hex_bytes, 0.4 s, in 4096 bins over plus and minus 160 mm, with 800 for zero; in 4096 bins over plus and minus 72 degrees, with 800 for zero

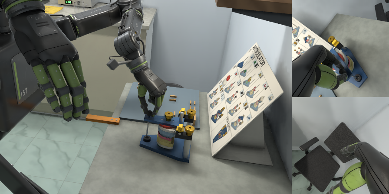R -128 266 457, 0 100 0, 73 0 -68, 96, tips 15 -12 123, 21 106 124, 4 106 125, -13 107 122, -28 104 102. L 47 519 820, -1 100 1, -86 -1 50, 1, tips 16 -36 124, 16 -60 125, 6 -45 63, -11 -43 56, -22 -42 51. Base. Camera 645, 3 49 87, 100 -7 0

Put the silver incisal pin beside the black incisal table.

8008008008008008000008008008008008008008008008008008008008008008007FB7FE832800800800FFF7F98308127FD7CE80F800800800800800800800800800800800800
